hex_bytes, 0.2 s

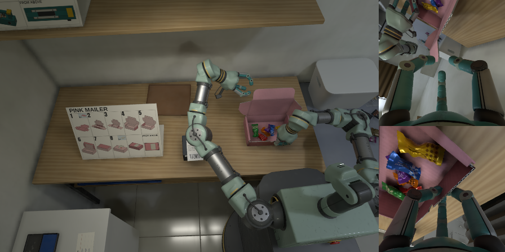R 406 1147 560, -11 99 3, 10 5 -99, 0, tips 0 -8 145, 4 5 145, -5 4 145. L 234 928 739, 82 57 3, -50 69 52, 32, tips 0 24 146, 21 -12 146, -21 -12 146. Base. Camera 1192, -3 86 50, 100 4 0

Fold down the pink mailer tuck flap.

805800800800800800BA28008008008008008008008008007C07F9802844869753C5D800800800800800800800800800800800800
